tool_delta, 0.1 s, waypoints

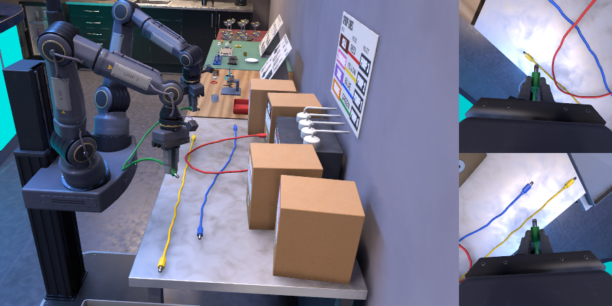R -151 599 1042, -1 98 -20, -59 -17 -79, 17. L -127 599 1550, 0 98 22, 56 18 -81, 17. Base. Camera 779, 2 46 89, 100 -4 0

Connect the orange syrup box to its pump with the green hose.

R507489497507500489483 L485553488493500511484 B500501500
